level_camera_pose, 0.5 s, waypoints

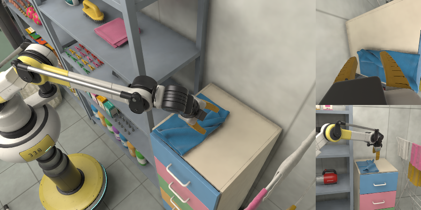R 128 792 555, 48 83 28, -55 53 -64, 73. Camera 1927, -6 78 63, 100 8 0
R532698389548583528445553436073

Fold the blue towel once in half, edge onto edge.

R534699391553580528421558481067
